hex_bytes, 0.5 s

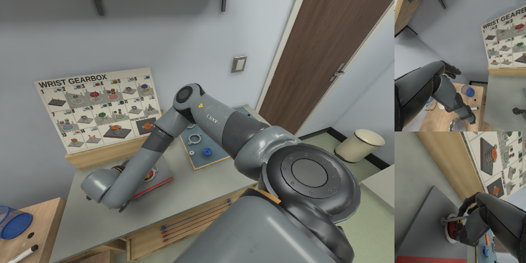R -244 556 305, 39 90 19, -25 -10 96, 6, tips 17 30 108, 25 59 109, 6 45 63, -14 43 56. L -438 170 120, 0 100 0, 88 0 -47, 96, tips 17 13 122, 29 -106 123, 6 -107 125, -18 -107 121. Base. Head -38 45. Camera 602, 0 71 71, 100 0 0

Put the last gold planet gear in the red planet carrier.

80D800816800800800FFF7FA80D7F8800800800800800800800800800800800800800800800000800800800800800800800800800800800800800800800800800
